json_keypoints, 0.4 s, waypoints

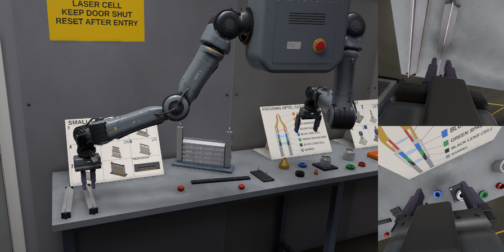R 365 -322 183, 28 -6 -96, -6 -100 4, 94. L 85 752 72, 0 0 -100, 21 -98 1, 22. Base. Camera -1164 619 643, 95 -20 -26, -20 -98 2
{"right": {"points": [331.6, -315.4, 298.7, 368.3, -265.2, 181.3, 360.9, -378.8, 185.7]}, "left": {"points": [84.6, 752.8, 192.1, 89.6, 731.7, 72.2, 80.7, 772.8, 72.0]}, "base": [0.0, 0.0, 0.000]}

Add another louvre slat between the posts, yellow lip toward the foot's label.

{"right": {"points": [331.6, -315.3, 298.6, 368.3, -265.1, 181.2, 361.0, -378.7, 185.6]}, "left": {"points": [101.6, 755.8, 161.9, 105.5, 735.2, 41.9, 96.9, 776.4, 42.0]}, "base": [-0.1, -0.1, 0.000]}
